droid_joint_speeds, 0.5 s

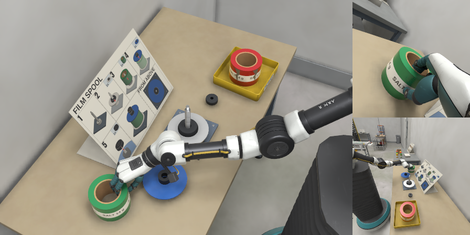R joints 48 -13 37 22 -33 -37, 714 -6 61, 32 17 -93, 81 47 36, 22, tips 15 29 124, 24 65 125, 6 65 125, -10 41 65, -22 39 58. Torso joints 447. Base. Camera 424 576 1251, 11 -60 -80, -99 -14 -3

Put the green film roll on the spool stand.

[-0.11, 0.00, 0.34, -0.10, -0.23, 0.10, 0.95, 0.006, 0.039, -0.025, -0.003, -0.024, -0.010, -0.001, -0.022, -0.012, 0.000, 0.001, -0.008, 0.001, 0.002, -0.005, 0.000, 0.000, 0.000, 0.000]
